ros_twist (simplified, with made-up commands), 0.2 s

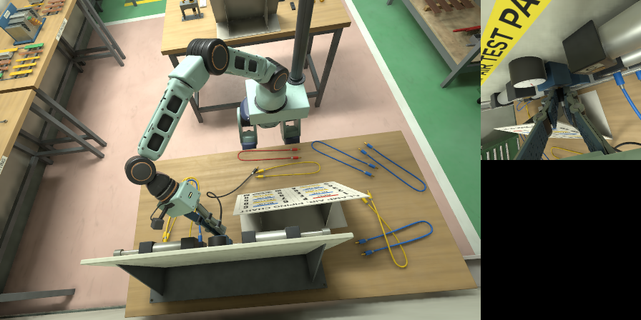R 605 -240 283, 43 52 -74, -1 -82 -57, 13. Base. Camera 737 -106 967, -46 -6 -89, 8 99 -11

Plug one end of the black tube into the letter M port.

twist: {linear: {x: 0.030, y: -0.001, z: 0.007}, angular: {x: 0.00, y: 0.00, z: 0.00}}
gripper: {position: 0.000}
cmd_vel: {linear: {x: -0.002, y: 0.000}, angular: {z: 0.00}}
